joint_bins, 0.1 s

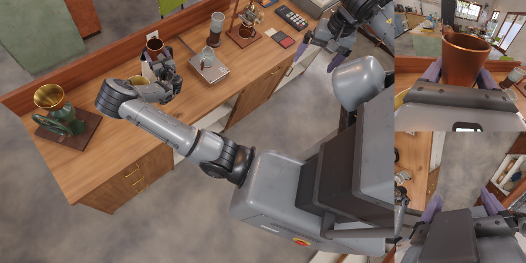R joints 146 -7 -126 61 83 113 -48, 384 77 681, 0 0 -100, 0 -100 0, 94. L joints -3 108 -42 116 34 -64 -78, 473 663 378, 69 71 -12, 72 -70 0, 74. Torso joints 566. Base. Camera -209 278 1206, 42 8 -90, 34 -94 8

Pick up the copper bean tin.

128 128 128 128 128 128 128 255 133 132 119 126 123 129 138 185 128 128 128 128
